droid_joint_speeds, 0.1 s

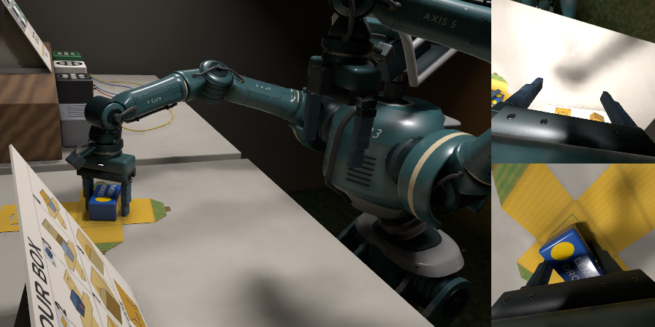R joints 107 12 -123 48 -58 81 -25, 616 -147 13, 0 0 -100, 81 -59 0, 72. L joints -14 138 48 101 142 -101 43, 342 237 273, 0 0 -100, 0 100 0, 110. Torso joints 254. Base. Camera 724 758 474, -40 -84 -36, -91 40 9

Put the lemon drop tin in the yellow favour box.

[0.02, 0.00, 0.01, 0.00, 0.00, 0.02, 0.00, 0.34, 0.00, 0.00, 0.00, 0.00, 0.00, 0.00, 0.00, 0.00, 0.000, 0.000, 0.000, 0.00]
